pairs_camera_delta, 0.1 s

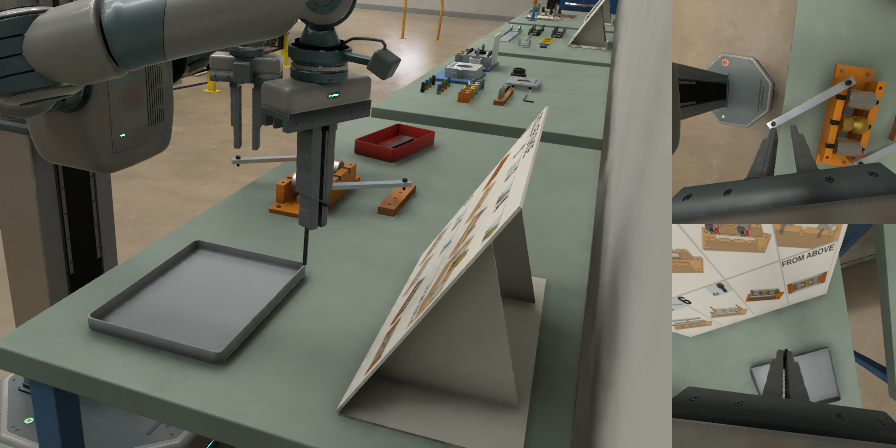R -28 -9 814, -5 92 40, -71 25 -66, 4. L -172 -159 1309, -5 92 39, 99 8 -6, 24. Base. Camera 467, 5 -92 -39

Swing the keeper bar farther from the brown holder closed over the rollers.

R: position x=+0 y=+0 z=+0 grip=-4 | L: position x=-17 y=-2 z=+12 rotation rx=+0.8 ry=-14.9 rz=-5.8 | base forward=+0 left=+0 turn_left=+0.0
